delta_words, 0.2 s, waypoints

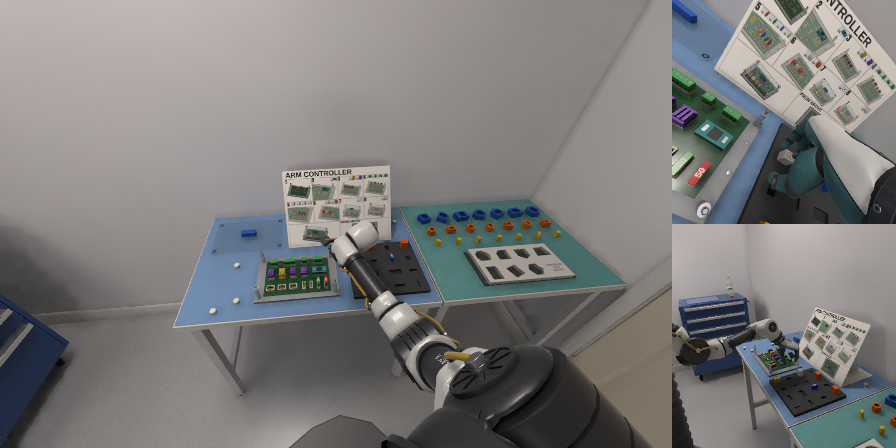R 51 678 613, 0 100 0, -10 0 99, 25, tips 15 19 124, 15 74 125, 6 44 74, -10 40 66, -21 39 60. Base. Head -36 40. Camera 761, 0 65 76, 100 -1 0

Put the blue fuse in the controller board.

R right 35 down 1 away 12 tipaway 0 close 1t500500500i500500500m500500500r500500499l500500500 B500500500
